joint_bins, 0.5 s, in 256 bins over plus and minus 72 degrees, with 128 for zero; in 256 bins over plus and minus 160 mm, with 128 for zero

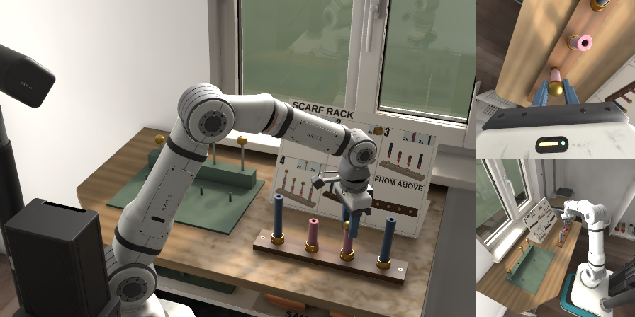R joints 51 23 96 0 61 4, 396 -417 109, 1 0 -100, 83 56 1, 29. Torso joints 331. Base. Camera -860 -609 1038, 81 31 -51, 35 -94 -1

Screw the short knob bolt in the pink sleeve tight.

128 128 128 128 128 128 105 128 128 128 128
